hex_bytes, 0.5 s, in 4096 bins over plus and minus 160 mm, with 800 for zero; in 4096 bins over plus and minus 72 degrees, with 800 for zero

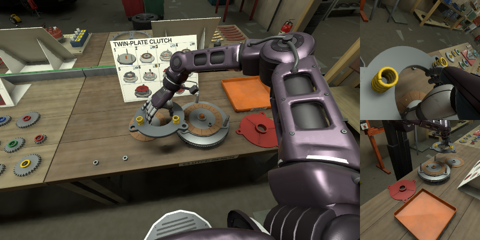R -60 433 362, 5 100 3, -86 6 -51, 78, tips 23 16 108, 20 107 93, 2 107 103, -12 99 99, -32 103 71. Base. Head -13 52. Camera 1431, 0 79 61, 100 0 0

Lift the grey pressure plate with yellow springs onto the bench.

7AD9E87E9800800800000800800800800800800800800800800800800800800800800800800800800
